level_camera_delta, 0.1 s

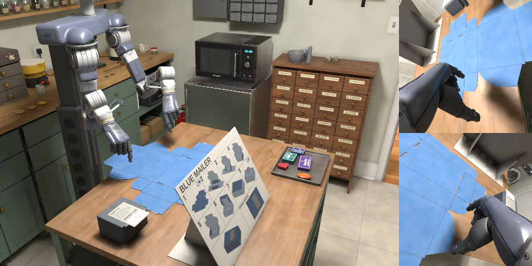R -328 694 1208, -10 99 7, 81 12 -57, 61, tips 15 -5 125, 15 98 126, 6 43 74, -10 40 66, -22 40 60. L -148 691 1485, 13 98 12, -4 -12 99, 61, tips 15 5 125, 15 -98 126, 6 -44 74, -10 -40 66, -22 -39 59. Base. Camera 1685, -1 45 89, 100 2 0

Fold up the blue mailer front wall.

R498501497500500500499t500500500i500500500m500500500r500500500l500500500 L498500497500500500500t500500500i500500500m500501500r500500500l500500500 B500499500
